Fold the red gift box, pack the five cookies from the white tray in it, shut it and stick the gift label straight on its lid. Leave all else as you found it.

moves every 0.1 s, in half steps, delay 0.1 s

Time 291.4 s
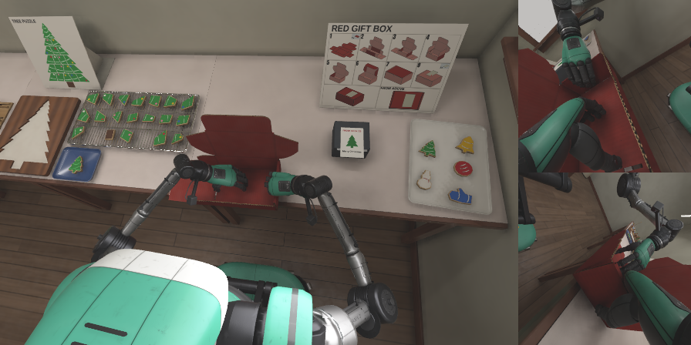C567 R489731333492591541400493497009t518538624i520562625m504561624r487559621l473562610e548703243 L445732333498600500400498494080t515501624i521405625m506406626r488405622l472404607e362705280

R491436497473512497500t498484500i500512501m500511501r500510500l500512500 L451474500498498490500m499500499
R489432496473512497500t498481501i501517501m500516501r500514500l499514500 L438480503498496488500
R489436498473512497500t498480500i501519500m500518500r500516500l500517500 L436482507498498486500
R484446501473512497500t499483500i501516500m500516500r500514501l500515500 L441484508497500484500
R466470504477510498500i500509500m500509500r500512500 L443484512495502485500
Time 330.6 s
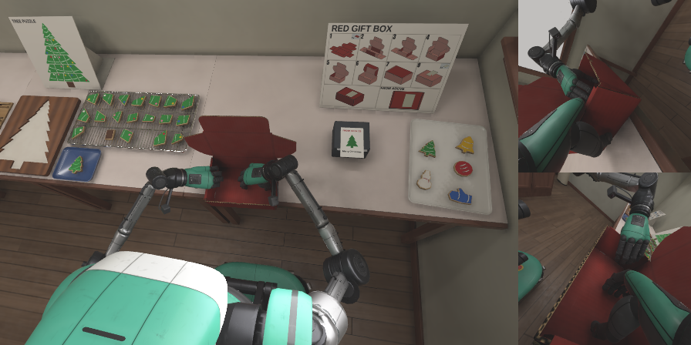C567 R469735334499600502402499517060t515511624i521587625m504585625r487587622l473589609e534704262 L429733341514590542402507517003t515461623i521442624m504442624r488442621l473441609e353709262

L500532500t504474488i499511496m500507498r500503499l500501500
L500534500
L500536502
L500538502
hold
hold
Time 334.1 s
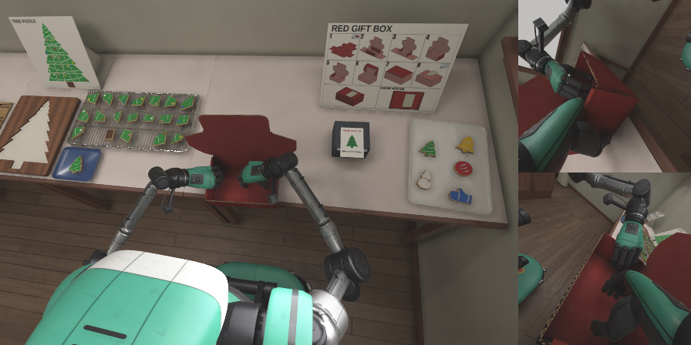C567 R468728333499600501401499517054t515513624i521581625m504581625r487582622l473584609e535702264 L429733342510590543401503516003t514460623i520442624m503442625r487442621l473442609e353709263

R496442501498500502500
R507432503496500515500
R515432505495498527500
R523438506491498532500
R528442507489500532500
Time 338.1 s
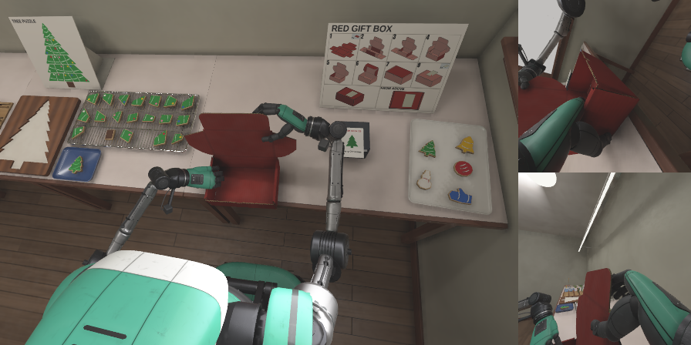C567 R478679360410541487459430559054t515513624i521581625m504581625r487582622l473584609e524698275 L429733342510590543401503516003t514460623i520442624m503442625r487442621l473442609e353709263

hold
R500500502504500499500
R498498502510502498500
R498496500518502497500
R498498498525502494500
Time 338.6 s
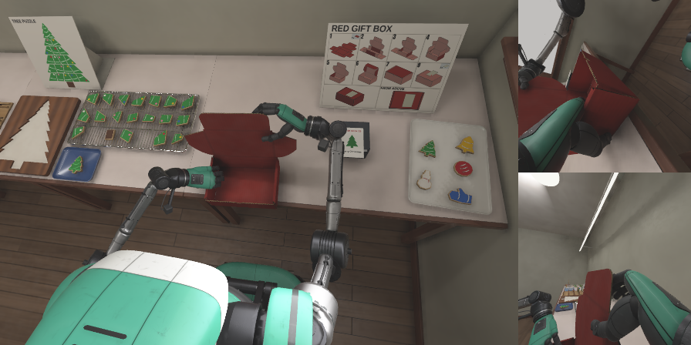C567 R478679360410543490459428555054t515513624i521581625m504581625r487582622l473584609e524699275 L429733342510590543401503516003t514460623i520442624m503442625r487442621l473442609e353709263

R498498498529500493500
R497498496529500493500
R497496494530502495500
R499498494530504495500
R501498494530504495500t498500500 L500520500
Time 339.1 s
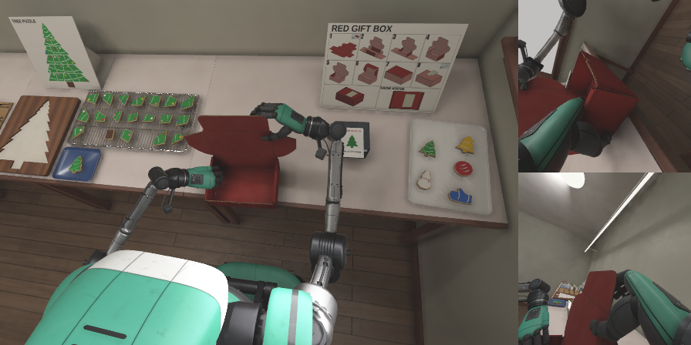C567 R478678359413549503455418536054t517512624i520582625m504581625r487582622l473584609e523701273 L429733342510590543401503516003t514460623i520442624m503442625r487442621l473442609e353709263

R501498492530504495500t496500500i501499500e506512487
R499498492530504495500
R499500494529504493500t493501500
R499502496529504493500t492501500
R499502494531504491500t490501500
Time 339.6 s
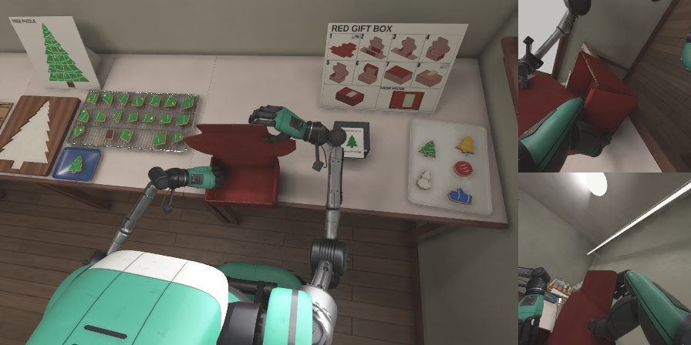C567 R478678357416550520452414516054t521512625i521581625m504581625r487582622l473584609e524704270 L429733342510590543401503516003t514460623i520441624m503442625r487442621l473442609e353709263

R499502494531504491500t489500500i501500501
R499502494531504491500t487499500
R499502494531506491500t486498499i501501500
R497502494532506488500t485498499
R497504494532504486500t484498498
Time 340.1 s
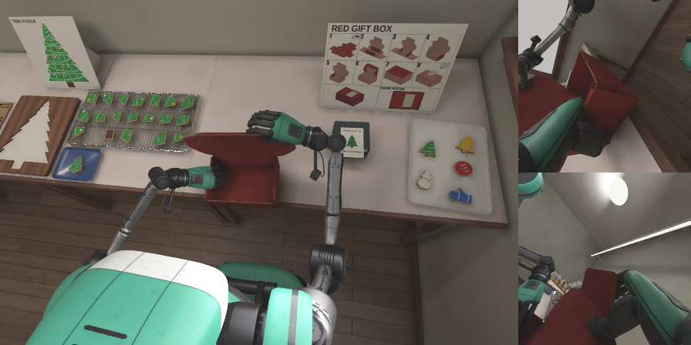C567 R477678355421549536446416496053t521514625i521581626m504581625r487582622l473584609e523707266 L430734342510590543401503516003t514460623i520441624m503442625r487442621l473442609e353709263

R495506497530504487500t483498498
R495508497530504487500t483497498
R497510496530504485500t483496498
R497508496530504485500t483495498
R495510497528504485500i503499500
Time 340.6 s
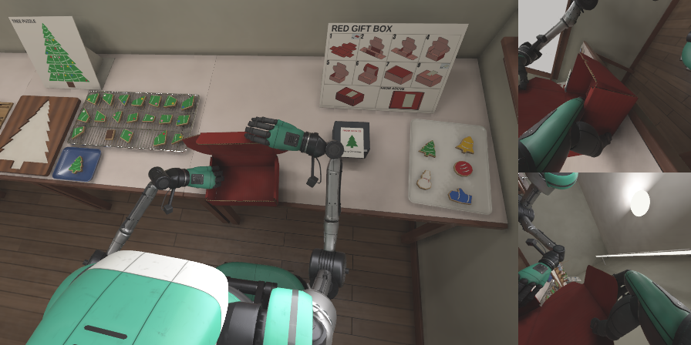C567 R477679354428547551437425480052t516515624i520582625m504581625r487582622l473584609e523709264 L429734342509590543401503515003t514460623i520442624m503442625r487443621l473442609e353709264

R495510497528506485500t487495498
R496512499528506485500t489495499
R496514499527506483500t492494499i503499500
R496514499526504483500t495494500
R498512500520502488500t497494500i502499501
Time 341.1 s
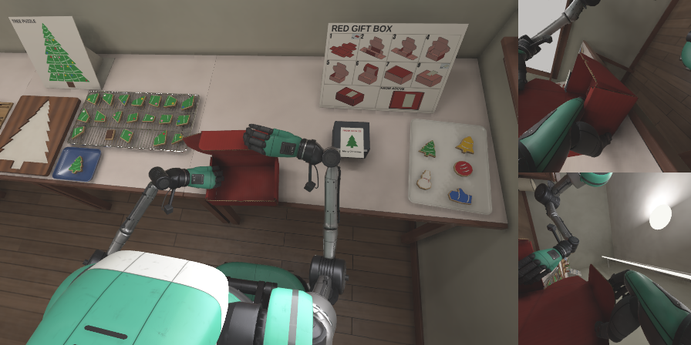C567 R476680352438540567426442467053t507513623i521581625m504581625r487582622l473584609e523712258 L430734342509590543401502515003t514460623i520442624m503442625r487443621l473442609e353709264

R498510502515502491500t499495500
Rt501495500 L498520498
Rt502496500
Rt503496500i501500500
Rt504497501
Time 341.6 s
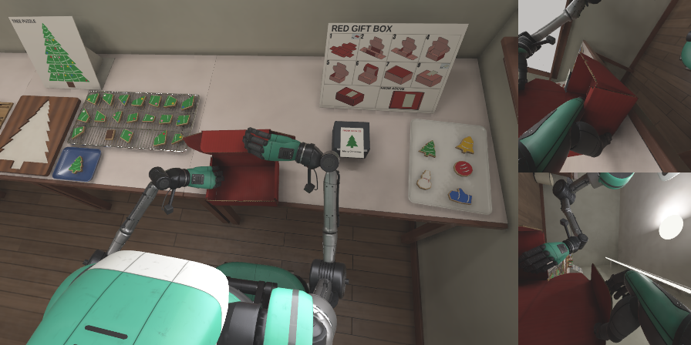C567 R476681352441537572423448463055t509511624i522581626m504581625r487582622l473584609e523713257 L430734342508590543401502515003t514460623i520442624m503442625r487443621l473442609e353709264

Rt504498500i501500499
R499504504494498501500t504499500
R499502508489496504500t503499500
R502498512479494508500t502500501i500499500
R504496513473492511500t502500501
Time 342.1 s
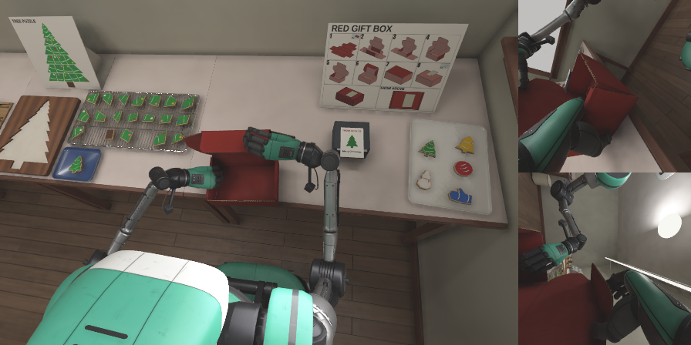C567 R476680352439539569425445464057t515510624i522582625m504581625r487582622l473584609e523712259 L430734342508590543401502515003t514460623i520442624m503442625r487443621l473442609e353709264

R506496513470490513500t501501500
R508496513470490513500
R508496513470492513500t500501500i500496500
R508496513470492513500t499501500
R510496510470494513500i500496500
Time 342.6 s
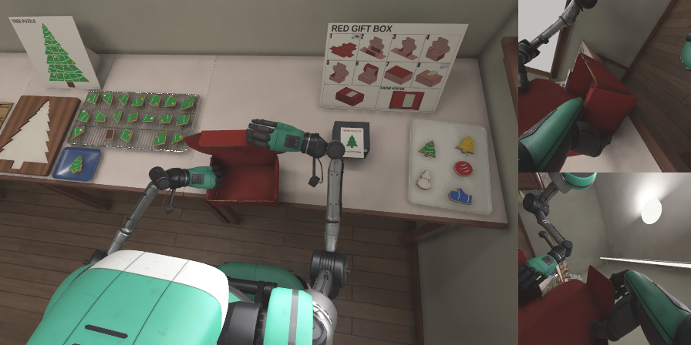C567 R478679354430546554434430474056t516511624i521583625m504581625r487582622l473584609e524708264 L430734342508590543401502515003t514460623i520442624m503442625r487443621l473442609e353709264

R512498510470496511500
R512498508470498511500t498500500i500497500
R512498508470498513500
R514498508470498513500t499500500
R517498507470500513500
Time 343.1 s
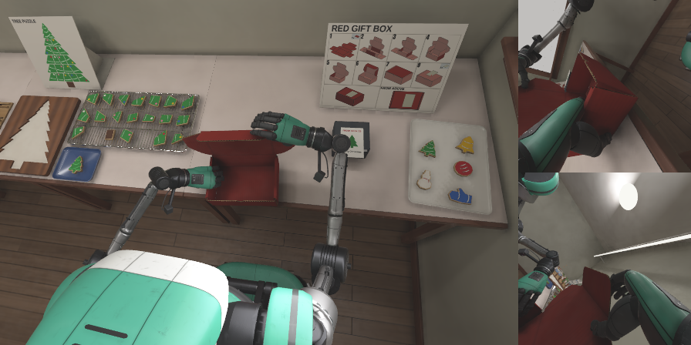C567 R481678355422550538444417493054t515512625i521580625m504581625r487582622l473584609e524706267 L429734342509590543401502515003t514460623i520441624m503442625r487443621l473442609e353709263

R519498507470500515500
R522500508473500517500i500501500
R526500508475500519500i500502500
R532502507475502521500
R537504504476504523500
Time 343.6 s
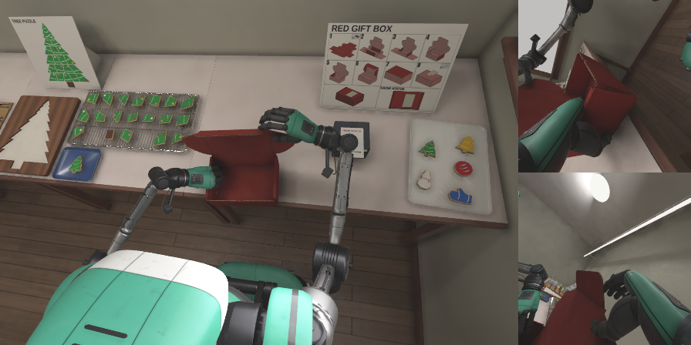C567 R487677356414544524459411517054t515512625i521580625m504581625r487582622l473584609e525705267 L429734342510590543401503515003t514460623i520441624m503442625r487443621l473442609e353709263

R543504503476504525500
R545506500476502525500
R545506500477502522500
R542502499478506516500e517506479
R542500497477510510500
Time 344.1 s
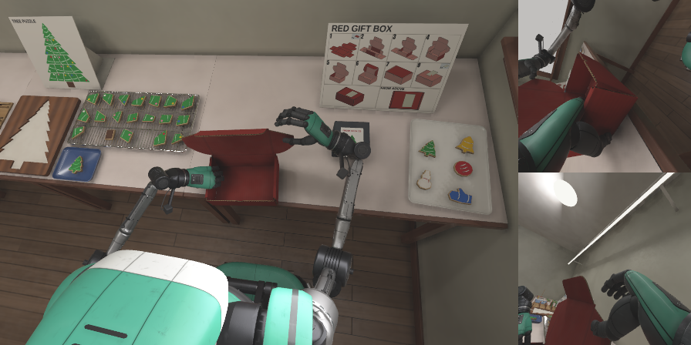C567 R498677356406530518479410538054t515512625i521581625m504581625r487582622l473584609e527707263 L429734342510590543401503515003t514460623i520441624m503442625r487443621l473442609e353709263

R543496490478516500500
R544492486480520489500
R546488482481522485500
R544486482481522485500
R544484482481522485500
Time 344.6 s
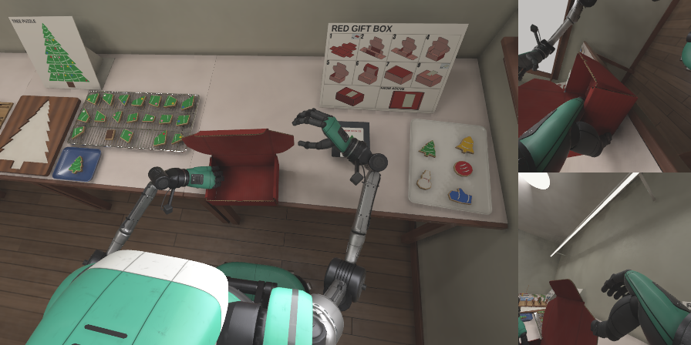C567 R510676352412538527483420558054t515512625i521581625m504581625r487582622l473584609e537708252 L429734342510590543401503515003t514460623i520441624m503442625r487443621l473442609e353709263

R544486482479520485500
R544490482479520485500
R544494486481522485500
R543496489481522485500
R541498489479522485500
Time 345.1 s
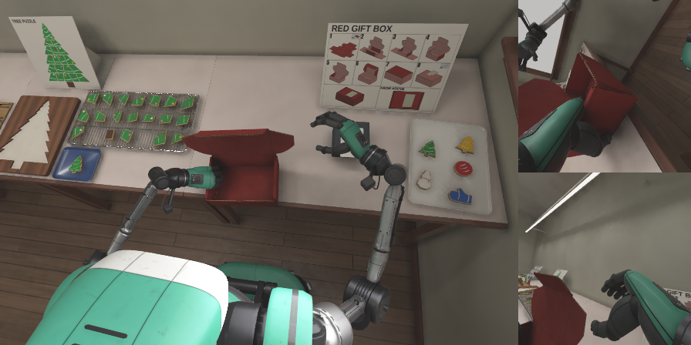C567 R522673348424555535486434574054t515512625i521581625m504581625r487582622l473584609e549703242 L429734342510590543401503516003t514460623i520441624m503442625r487443621l473442609e353709263

R541500489479522485500
R541502489481522485500
R543502490481524485500e537464465
R541504491479524485500
R541506491479522485500
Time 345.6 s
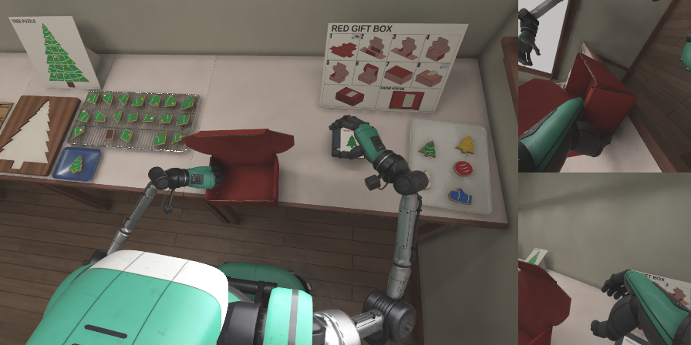C567 R534674344441571538496450587054t515512625i521581625m504581625r487582622l473584609e558694233 L429734342510590543401503516003t514460623i520441624m503442625r487443621l473442609e353709263

R541508493479522485500
R541508493481522485500
R541506493481522485500
R541508493479522485500
R542512495479524485500
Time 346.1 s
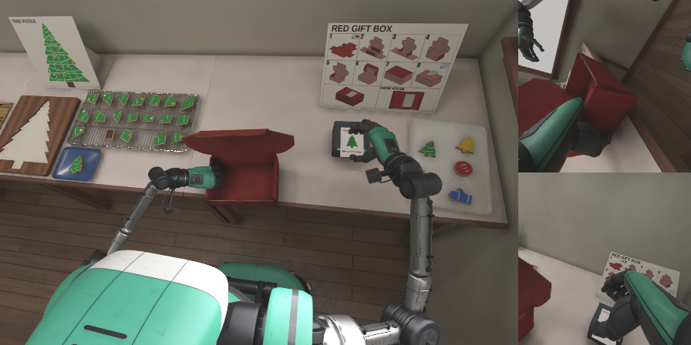C567 R545676342456583535508465593054t515512625i521581625m504581625r487582622l473584609e563687229 L429734342510590543401503516003t514460623i520441624m503442625r487443621l473442609e353709263

R542514497479524485500
R542514497479522485500
R542516497479522485500
R542520497481522485500
R542520499481522485500
